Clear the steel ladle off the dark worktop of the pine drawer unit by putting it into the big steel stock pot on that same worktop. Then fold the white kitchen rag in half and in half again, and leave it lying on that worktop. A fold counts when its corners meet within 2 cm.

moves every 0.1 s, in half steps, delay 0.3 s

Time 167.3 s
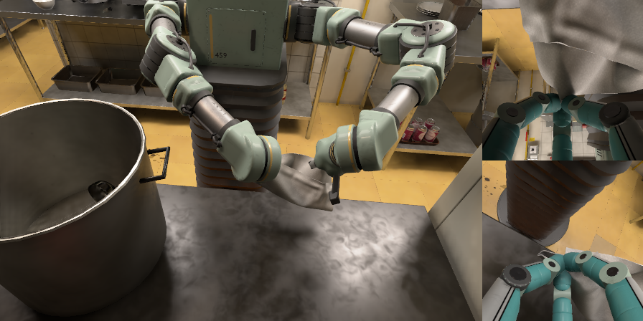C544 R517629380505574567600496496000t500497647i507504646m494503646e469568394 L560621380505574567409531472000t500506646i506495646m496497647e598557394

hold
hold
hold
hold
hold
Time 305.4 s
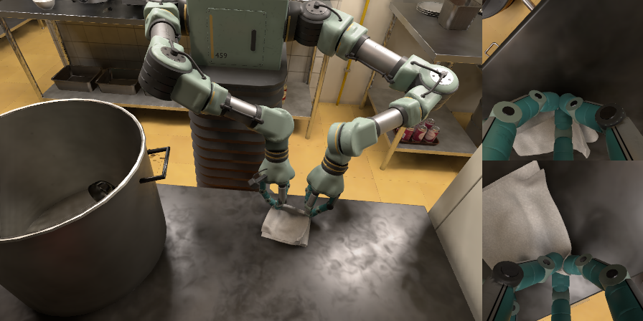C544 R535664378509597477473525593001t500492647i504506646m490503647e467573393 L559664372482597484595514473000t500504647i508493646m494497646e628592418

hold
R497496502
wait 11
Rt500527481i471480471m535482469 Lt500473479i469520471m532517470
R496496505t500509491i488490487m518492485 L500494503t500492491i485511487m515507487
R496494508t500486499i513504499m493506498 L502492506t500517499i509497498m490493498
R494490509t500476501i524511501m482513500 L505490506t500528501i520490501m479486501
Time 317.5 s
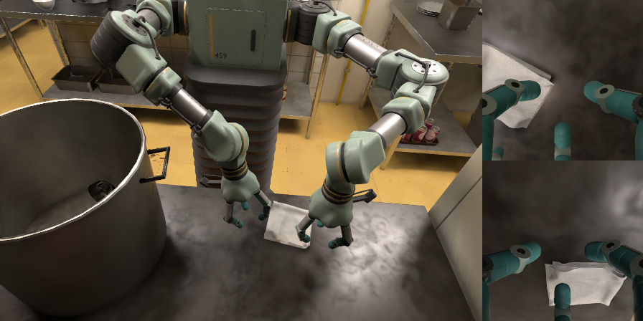C544 R515658363525596490570489570050t500467647i528517646m471516646e448559393 L556648343500600500571500430049t500532646i528483647m471484646e603577395

Re489520498
R499500506
hold
hold
R499470506503494508500t500495500i504502500m496502500 L508484514t500505500i504498499m496498500
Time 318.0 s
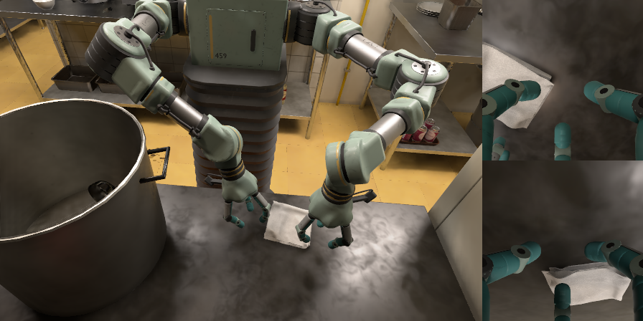C544 R516662365532594484580482557050t500467647i528517646m471516646e445563393 L556648344500600500571500430049t500532646i528483647m471484646e603577395

R499440508503488515500t500487500i512506500m489507500 L519472526t500513500i511494499m489493500
R500412517506482523500t500481500i517510500m483510500 L531458537t500519500i517490500m483490500
R498404531509478526500i514508500 L537450545t500515500
R497402544511476529500 L539448548
R494408553511476529500 L536450546
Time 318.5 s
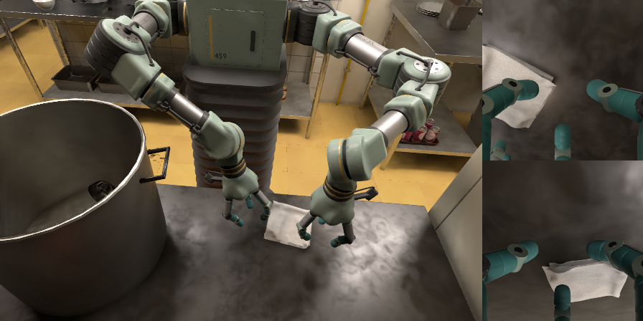C544 R516657365529595486579485559059t500462647i532519646m467519646e446560393 L557646345500600500571500430059t500538646i532481646m468482646e605576397

R493416555509478526500 L532456541
R490428551509480523500 L527462535
R490440541507484520500 L523468528
R492456533506488515500 L516474523
R495472521 L509482516
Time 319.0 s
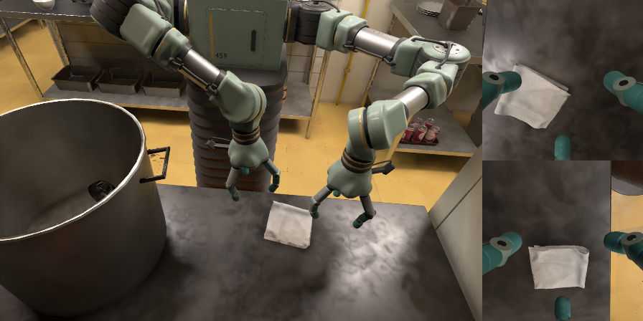C544 R515637374510599496569496572089t500448647i546526646m454526646e452542398 L566636355500600499571500430089t500553646i546473647m454474646e616570404

hold
hold
hold
hold
hold
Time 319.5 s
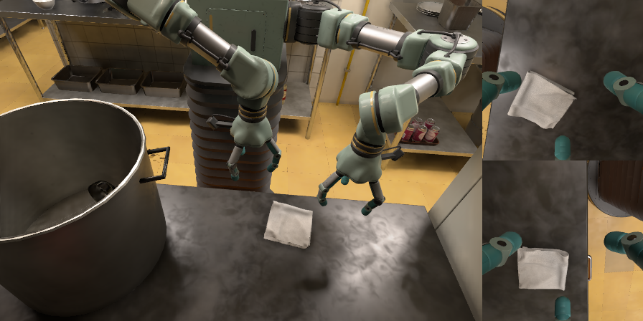C544 R514628381500600500564500577090t500447647i546527646m454527646e455535401 L570631359500600500571500430090t500553646i546473647m454474646e620568408

hold
hold
hold
hold
hold
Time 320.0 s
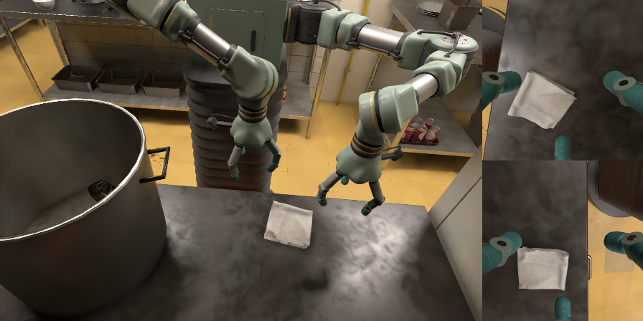C544 R514628381500600500564500577090t500447647i546527646m454527646e455535401 L570631359500600500571500430090t500553646i546473647m454474646e620568408

hold
hold
hold
hold
hold
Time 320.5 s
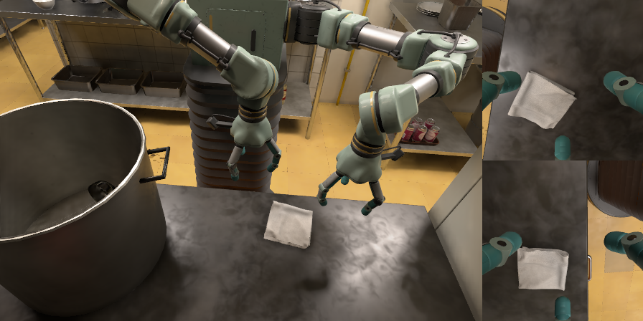C544 R514628381500600500564500577090t500447647i546527646m454527646e455535401 L570631359500600500571500430090t500553646i546473647m454474646e620568408

done
